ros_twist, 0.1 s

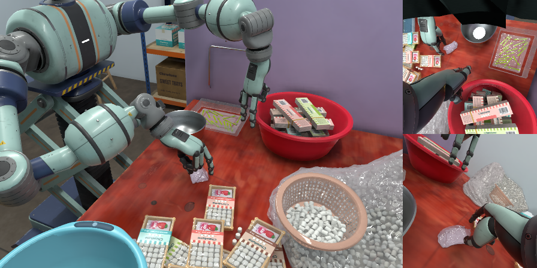R 550 -156 34, 12 0 -99, 99 6 12, 12, tips 15 37 125, 21 93 126, 6 35 74, -10 32 70. L 691 62 185, 49 56 -67, 37 56 74, 0, tips 55 -103 75, 27 -144 97, 5 -41 64, -18 -145 97. Camera 816 -736 575, -32 77 -55, 92 39 0

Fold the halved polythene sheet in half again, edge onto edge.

right_twist: {linear: {x: 0.005, y: 0.002, z: -0.025}, angular: {x: 0.00, y: 0.00, z: 0.00}}
right_gripper: {position: 0.012}
right_thumb: {thumb_x: 0.000, thumb_y: 0.000, thumb_z: 0.000}
right_index: {index_x: 0.000, index_y: 0.000, index_z: 0.000}
right_middle: {middle_x: 0.000, middle_y: 0.000, middle_z: 0.000}
right_ring: {ring_x: 0.000, ring_y: 0.000, ring_z: 0.000}
left_twist: {linear: {x: 0.000, y: 0.000, z: 0.000}, angular: {x: 0.00, y: 0.00, z: 0.00}}
left_gripper: {position: 0.000}
left_thumb: {thumb_x: 0.000, thumb_y: 0.000, thumb_z: 0.000}
left_index: {index_x: 0.000, index_y: 0.000, index_z: 0.000}
left_middle: {middle_x: 0.000, middle_y: 0.000, middle_z: 0.000}
left_ring: {ring_x: 0.000, ring_y: 0.000, ring_z: 0.000}
